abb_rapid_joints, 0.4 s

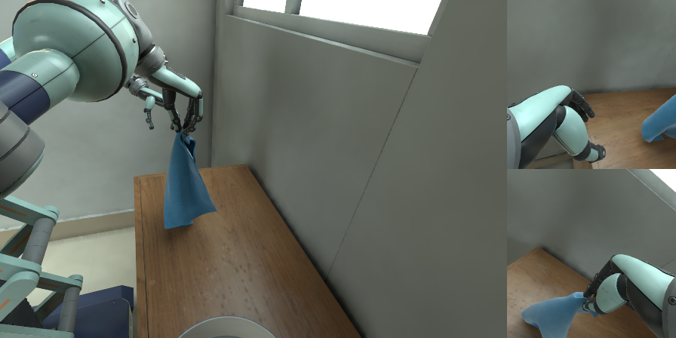R joints 117 32 -88 103 80 -88 71, 552 -80 304, 0 0 -100, 100 0 0, 0, tips 15 37 126, 21 53 126, 2 51 128, -13 48 122. L joints 136 68 -140 118 99 -25 56, 526 223 175, -1 -64 -77, -100 0 2, 52, tips 15 -13 125, 21 -80 126, 4 -80 125, -12 -81 122. Torso joints 308. Camera 473 -627 548, 37 76 -53, 92 -37 11
T_ROB_R: MoveAbsJ [116.8,31.7,-88.5,102.8,79.8,-87.8,71.5], vmax, fine, tool0;
T_ROB_R: g_MoveTo 0.4;
T_ROB_R: Set_thumb [14.9,36.6,125.7];
T_ROB_R: Set_index [21.2,52.6,126.1];
T_ROB_R: Set_middle [2.4,51.4,127.6];
T_ROB_R: Set_ring [-12.8,47.9,122.0];
T_ROB_L: MoveAbsJ [136.2,68.2,-140.4,118.2,99.3,-25.2,56.3], vmax, fine, tool0;
T_ROB_L: g_MoveTo 51.8;
T_ROB_L: Set_thumb [14.6,-13.1,124.6];
T_ROB_L: Set_index [20.5,-79.7,125.6];
T_ROB_L: Set_middle [3.9,-80.1,125.4];
T_ROB_L: Set_ring [-12.4,-80.7,121.6];
Set_torso [308.3];

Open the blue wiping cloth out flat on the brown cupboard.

T_ROB_R: g_MoveTo 0.0;
T_ROB_R: Set_thumb [21.0,80.9,101.1];
T_ROB_R: Set_index [18.6,27.7,113.0];
T_ROB_R: Set_middle [5.8,35.2,117.9];
T_ROB_R: Set_ring [-12.7,47.9,121.7];
T_ROB_L: g_MoveTo 51.5;
T_ROB_L: Set_thumb [15.1,-13.4,124.8];
T_ROB_L: Set_middle [3.9,-80.2,125.4];
T_ROB_L: Set_ring [-12.4,-80.9,121.6];
